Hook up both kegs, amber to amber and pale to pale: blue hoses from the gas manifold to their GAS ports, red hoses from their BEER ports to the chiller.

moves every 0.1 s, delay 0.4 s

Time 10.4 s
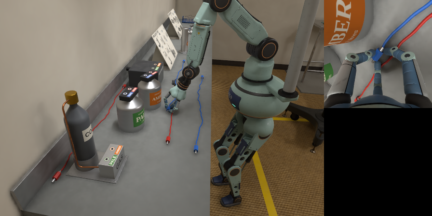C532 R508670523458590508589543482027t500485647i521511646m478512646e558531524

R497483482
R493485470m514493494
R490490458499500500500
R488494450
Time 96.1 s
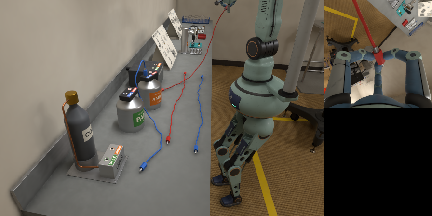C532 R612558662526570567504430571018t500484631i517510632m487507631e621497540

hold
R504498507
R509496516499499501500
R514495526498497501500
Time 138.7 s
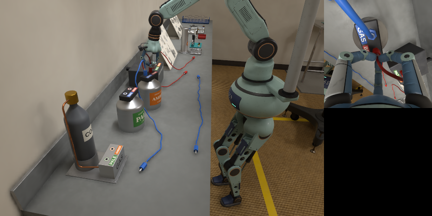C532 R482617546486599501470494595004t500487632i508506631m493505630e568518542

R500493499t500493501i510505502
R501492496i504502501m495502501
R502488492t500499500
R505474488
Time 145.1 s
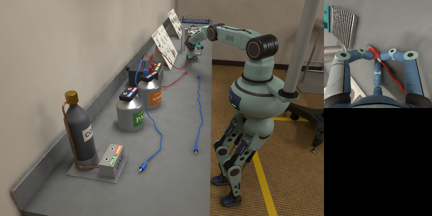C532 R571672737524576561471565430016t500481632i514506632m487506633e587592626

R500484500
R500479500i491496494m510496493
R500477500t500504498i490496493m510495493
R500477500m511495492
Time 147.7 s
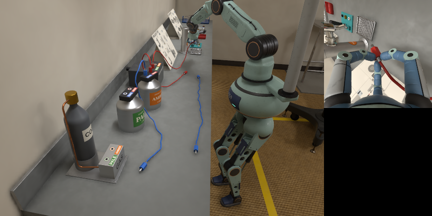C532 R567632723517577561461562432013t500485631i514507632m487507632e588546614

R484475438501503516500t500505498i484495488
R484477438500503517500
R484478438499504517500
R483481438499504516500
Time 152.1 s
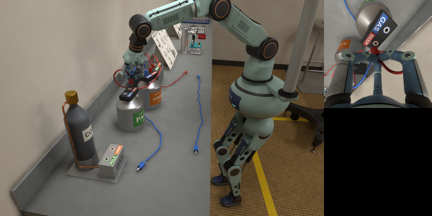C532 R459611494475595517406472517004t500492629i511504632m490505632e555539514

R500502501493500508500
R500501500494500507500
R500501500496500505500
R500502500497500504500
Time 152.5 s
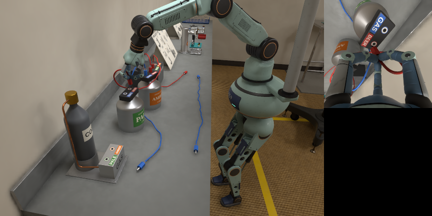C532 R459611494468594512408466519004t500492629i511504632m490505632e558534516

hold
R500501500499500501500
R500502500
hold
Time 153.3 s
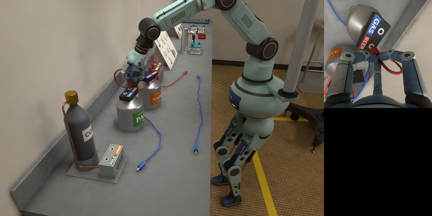C532 R458613494459591505411459522004t500492629i510504632m490505633e561529518

R500502500503500504500
R501504499
R501505499
R500506500
R500506500
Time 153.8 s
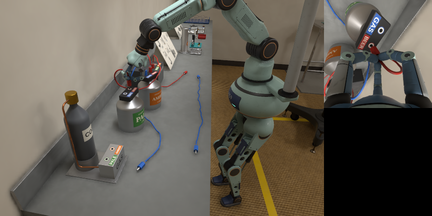C532 R458613494457590507413456521004t500492629i510504632m490505633e562529518

R500507500
R500509500
R500510500
R500509500
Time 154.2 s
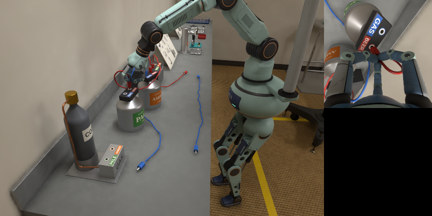C532 R458615494455589507413455520004t500492628i510504632m490505632e562529517

R500510500
R500512500
R499513500
R499513500
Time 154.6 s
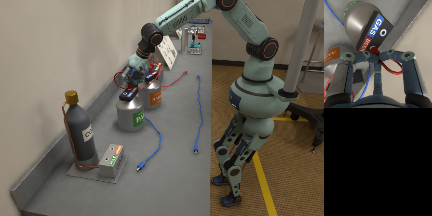C532 R458616494455589507413454520004t500492628i510505632m490505632e561529517

hold
hold
R499503501500500500500t500504500m515491489
R499498501t500500502i490495493m510494493
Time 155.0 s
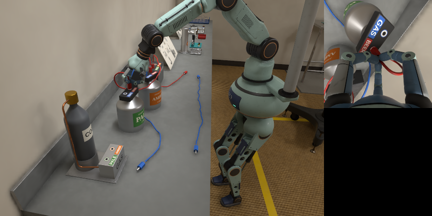C532 R459618494455589507413454520004t500493627i510506632m490506632e561529517

R499496501t500492504i500500497m500500497
R499495501t500487505i506505500m493504500
R500494500t500487504i508506500m492506500
R501493500t500492502i508507501m492505502
R504492499i504503501
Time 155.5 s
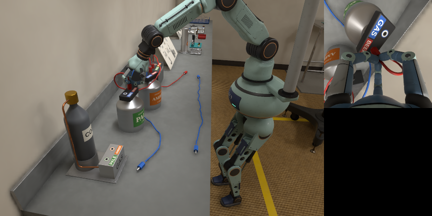C532 R459618494455589507413454520004t500493628i510505633m490506633e561529517

R508489498m499501500
R513475497i499499500
R517460497
R522450500503498499500t500501500
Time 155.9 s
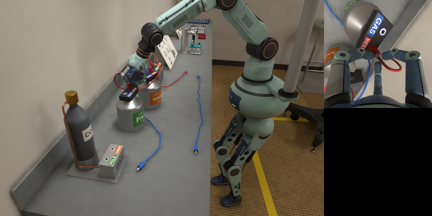C532 R459615494455589507413454520025t500479632i518510632m483510632e562528518

R528447506506495498500
R533457520508494499500
R536472535509494500500
R538485547510493501500
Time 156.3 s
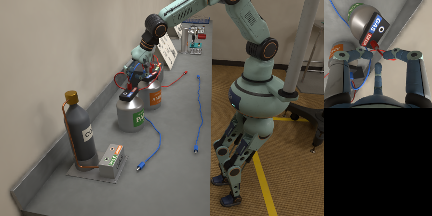C532 R464605493454589507414454520026t500479632i518510633m482511632e568522519

R538495552511492501500
R537501553513492502500
R537503553513492502500
R538504553514492501500
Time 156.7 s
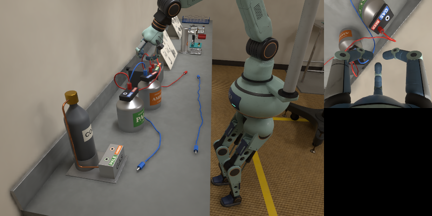C532 R477587502454588513412453508025t500480632i518510632m482511632e583510525

R538505554514493501500
R535507555514493500500
R532510556514492498500
R528514557514493495500
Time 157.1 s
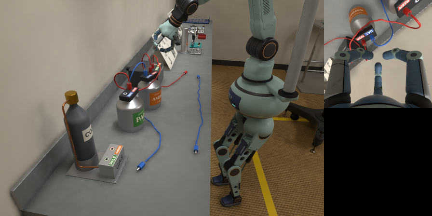C532 R494586525448583522414450488025t500480632i518510632m482511632e602500535

R525518558514493493500
R520521558513493490500
R517524559512494487500
R515525559511494484500
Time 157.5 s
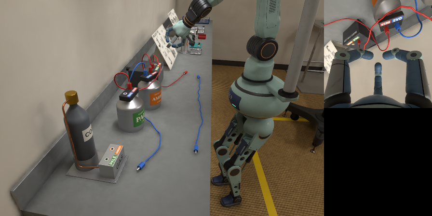C532 R511590552445577532417455466025t500480632i518510632m482511632e619497541

R514525560510494481500
R514525559509495478500
R514525559508495477500
R514528558507495475500
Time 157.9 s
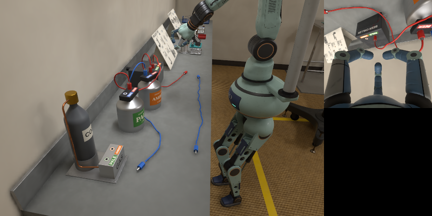C532 R519597573452578540416473452025t500480632i518510632m482511632e617497541

R513532556506496474500
R511538552505496474500
R511544549504496474500
R510549544503496475500
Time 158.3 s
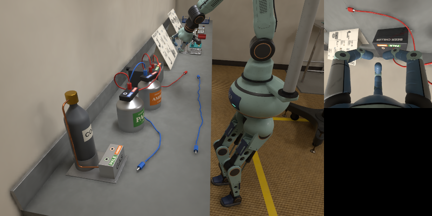C532 R526608599473584547418505443025t500480632i518510632m482511632e604500547

R509553540503496476500
R509555536502496478500
R509555534502496481500
R509548528501496486500
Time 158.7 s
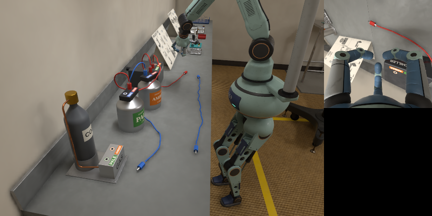C532 R533626624507585552433542439025t500480632i518510632m482511632e578514563

R508540521501497490500
R506528514501498494500
R504519509501498496500
R503512505
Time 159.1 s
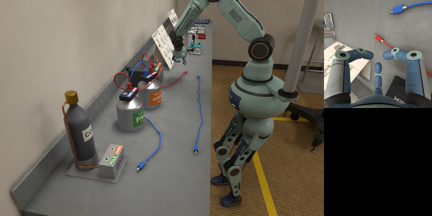C532 R537649639529579554453561436025t500480632i518510632m482511632e562534577

R502508503
R501505502
R500503501
hold
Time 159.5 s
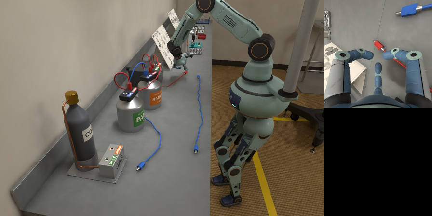C532 R539659645534576556460565435025t500480632i518510632m482511632e558541581

hold
hold
R502509504500501500500t500501499i498499499m502498499
R505518508500502500500t500505497i493496496m506496496
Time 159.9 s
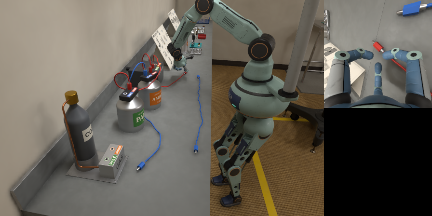C532 R540661646534576556461566436025t500480632i518510632m482511632e557543582

R506523510500502500500t500502499i497498499m503498499
R505523510t500505498i493496496m507496496
R504519507500501500500t500500501i500500501m500500501
R503513505t500498502i503502503m497501503
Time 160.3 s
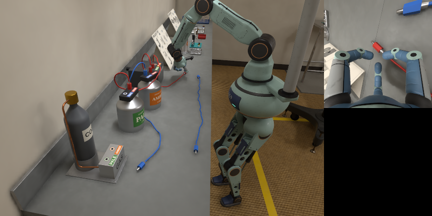C532 R540664647535575556460566436023t500480632i517510632m483510632e557544582

R503506505t500497502i505503503
R505505506i498499502m501500502
R506505507
R506505507i501502501m504500501
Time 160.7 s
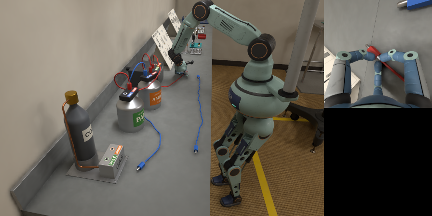C532 R542673651536575555459566437013t500484631i512507630m488507630e555552587

R504506505t500503499i498501499m502501499
R502507503t500505498i497500498m504500498
R502508501
Ri497500499
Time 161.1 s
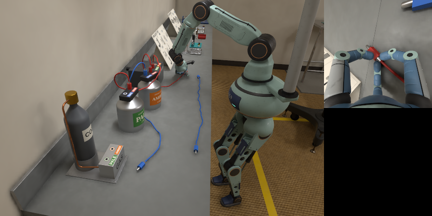C532 R543673653535576555458565437016t500481632i513505632m487506632e556553588

R502504501
R502499501
R502494501
R501489501t500502500m503499499
R500484500t500502500i496498498m504498498
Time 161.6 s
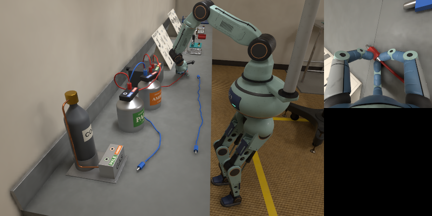C532 R544673653536576555458566437014t500481632i512505630m488505631e556553589

R499480500t500502500i495498498m505498498
R499477500t500503499i494497497m506497497
R500477500t500503498i493497496m507497496
R501479500t500503498i492497495
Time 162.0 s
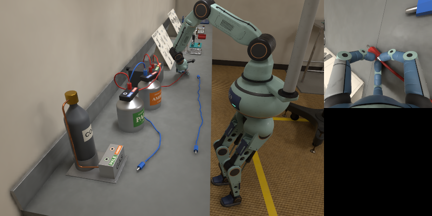C532 R544670654536576555459566437011t500485631i512506631m489506631e557551589

R500483500t500504498i491497494m508497494
R499489500i490497494m509497494
R500494500i490496493m510496493
R500496500t500503499i489496492m511496492
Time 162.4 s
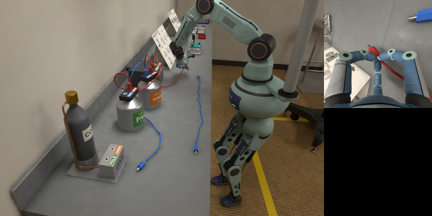C532 R544660654536576555459566437009t500487630i512505631m489505632e560544586

Rt500504498i490495493m510495493
Rt500505499i489495493m511495493
Rt500505498i488495492m512495492
Rt500505499i487494491m513494491
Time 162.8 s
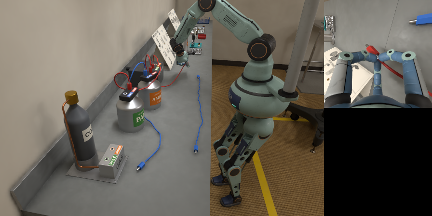C532 R544656654536576555459566437006t500489629i510504631m490504631e561540585

Rt500505498i486493489m514494489
hold
Ri485493489m514493489
Rt500504499
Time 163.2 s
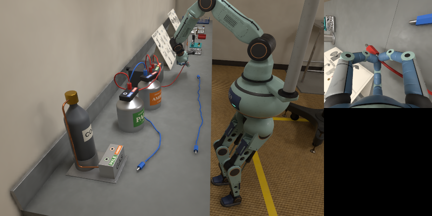C532 R544655654536575555459566437003t500492628i510504632m490504632e562540585

hold
hold
R499505498t500505498m515493488
R497513496500501500500
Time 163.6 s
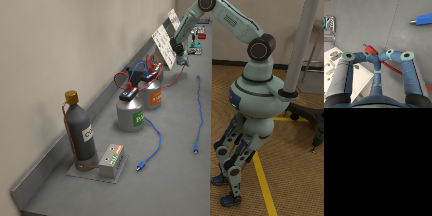C532 R544655654536575555459566437002t500493628i509503633m490503632e562540585

R495521493500502500500
R494526491500503500500
R495525493
R497521496500501501500
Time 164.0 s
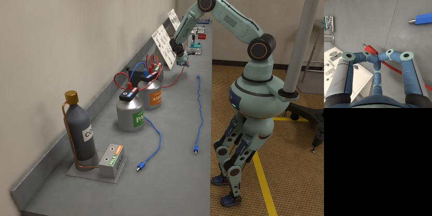C532 R544657653536575555458566437002t500493628i509503633m490503633e561541585

R499516498
R501512499t500505498i485494488m515494488
R500506499500500500500t500503499i488495490m512495490
R500501500t500495502i497501496m503501496
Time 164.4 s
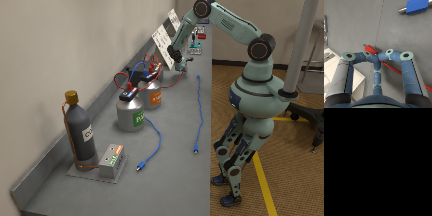C532 R542667650538575554456566438001t500493628i509503633m491503633e556549586

R500497500t500488504i506506499m494506499
R500496500t500486505i509507500m491507500
R500497500t500488504i509508501m490507501
R500497500t500495501i506504501m494504501
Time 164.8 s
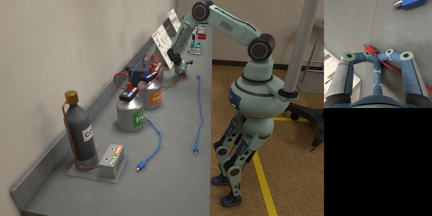C532 R542671649538576554456566439001t500493628i509503633m491503633e555552586

R498494498t500499500i502501500m498501501
R496491494
R496490493
R497492494
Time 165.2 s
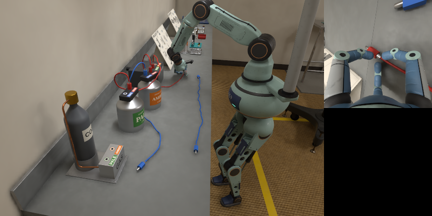C532 R542670650538576554456565439024t500479633i517510633m483510632e555551586

R497494495
R497496497
R498497498
hold
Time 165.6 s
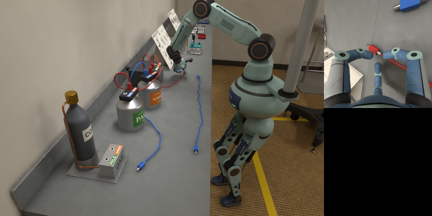C532 R540666647538576554456565439026t500479633i518510633m482510633e555549584

R499499499
hold
R500500500
hold
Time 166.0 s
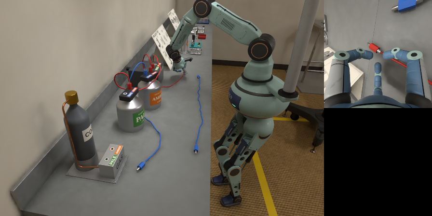C532 R539665646538576554456565439026t500479633i518510633m482510633e555547583

Rt500502500i498499500m502499500
R501503502500498500500t500503499i497498499m504498498
R503506505500496500500t500502500i499500500m502499500
R505509507500493500500t500503499i496498498m504498498
R505509508500490500500t500500501i500500501m500500501
R504509507500491500500
